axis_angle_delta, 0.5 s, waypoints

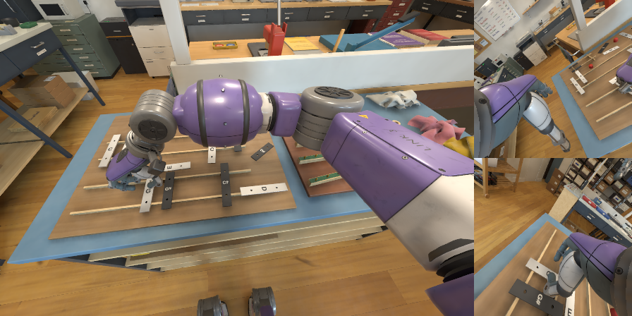R 389 198 50, -1 0 -100, -2 100 0, 16, tips 17 25 107, 17 69 108, 6 43 74, -10 40 66. L 353 444 262, 0 0 -100, -100 0 0, 96, tips 15 12 123, 21 -106 124, 4 -106 125, -13 -107 122. Base. Head -8 52. Camera 171 -10 412, 61 -9 -79, -14 -99 0

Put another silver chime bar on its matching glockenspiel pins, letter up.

right position: 0.4 0.3 -3.6; rotation: 0.18 -0.98 -0.11 0.8; gripper: 1.6; thumb: 0.0 0.0 0.0; middle: 0.0 0.0 0.0; ring: 0.0 0.0 -0.1
left position: 0.0 0.0 0.0; rotation: -0.81 -0.55 -0.23 0.1
base: 0.0 0.0 0.0
